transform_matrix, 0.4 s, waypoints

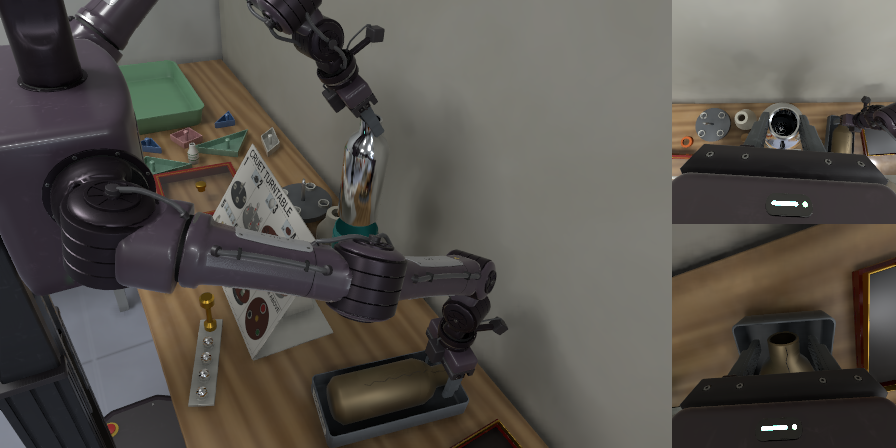R 593 -318 829, -2 0 -100, -17 -99 0, 68. L 562 5 1241, 57 -4 -82, -8 -100 0, 41. Base. Camera 81 -700 1697, 40 66 -64, 89 -46 8
right matrix: 0.985 -0.169 -0.016 0.593 -0.169 -0.986 0.005 -0.318 -0.017 -0.002 -1.000 0.829; gripper: 0.068
left matrix: 0.818 -0.078 0.570 0.562 -0.066 -0.997 -0.042 0.005 0.572 -0.004 -0.820 1.241; gripper: 0.041
base: 0.000 0.000 0.000

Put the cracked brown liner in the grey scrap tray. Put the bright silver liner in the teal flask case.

right matrix: 0.986 -0.169 0.000 0.593 -0.169 -0.986 0.006 -0.319 -0.001 -0.006 -1.000 0.857
left matrix: 0.817 -0.078 0.571 0.562 -0.066 -0.997 -0.041 0.006 0.573 -0.004 -0.820 1.242; gripper: 0.032
